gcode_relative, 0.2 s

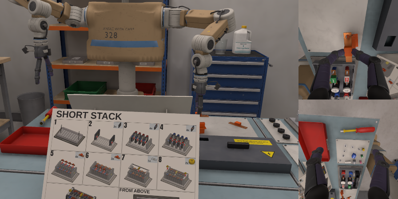R 346 -329 226, -1 0 -100, -100 0 1, 126, tips 0 -74 146, 0 74 147. L 376 386 91, 0 0 -100, 100 6 0, 14, tips 0 16 145, 0 -15 146. Base. Camera 1538 267 537, -94 -8 -32, -9 100 1

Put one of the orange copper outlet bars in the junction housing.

T1 G91 G1 X-0.2 Y-0.3 Z0.0
T2 G91 G1 X-0.5 Y-58.2 Z-0.4 A0.0 B0.0 C-0.3 S0.0
